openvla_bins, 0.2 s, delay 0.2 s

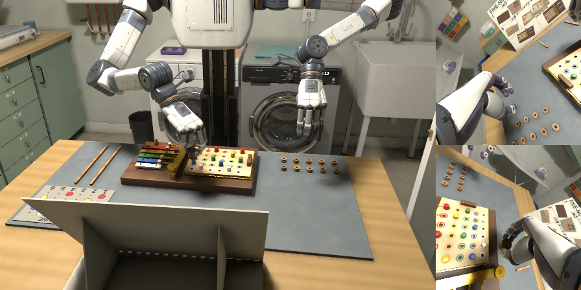R -71 12 1028, 2 88 48, 77 28 -57, 20, tips 15 30 124, 24 64 125, 6 65 125, -10 43 56, -22 42 51. L 242 -48 1051, 2 88 48, 14 -48 87, 24, tips 15 -28 124, 24 -67 126, 6 -66 126, -10 -40 66, -21 -39 60. Base. Camera 1490, -2 -88 -48

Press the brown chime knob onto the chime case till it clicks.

114 118 148 128 128 128 14 128 128 128 128 128 128 128 128 128 128 128 128 128 128 128 128 128 128 128 128 128 63 128 128 128 128 128 128 128 128 128 128 128 128 128 128 128 128 128 128
